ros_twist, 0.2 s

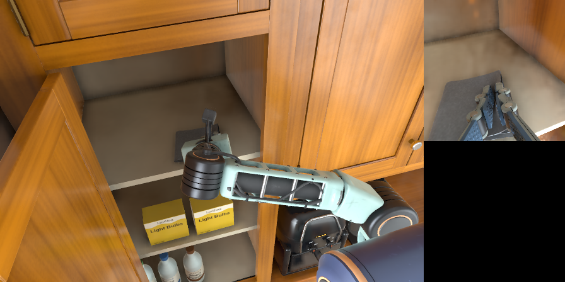R 422 287 1574, 86 -24 -46, -19 -97 15, 7. Camera -175 399 2070, 76 -14 -64, -24 -97 -7

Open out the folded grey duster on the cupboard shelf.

twist: {linear: {x: -0.003, y: 0.007, z: 0.001}, angular: {x: -0.04, y: 0.00, z: 0.00}}
gripper: {position: 0.007}
